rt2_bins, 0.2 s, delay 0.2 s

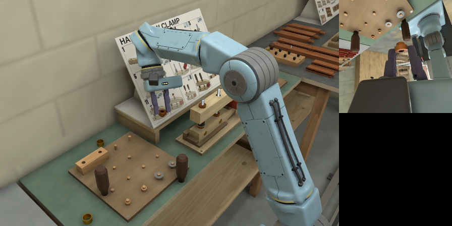R 506 8 180, -43 26 -86, -52 -85 0, 23. Base. Camera 16 533 665, 53 -63 -57, -76 -65 0

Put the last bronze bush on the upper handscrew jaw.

0 120 92 135 128 127 169 254 128 128 128
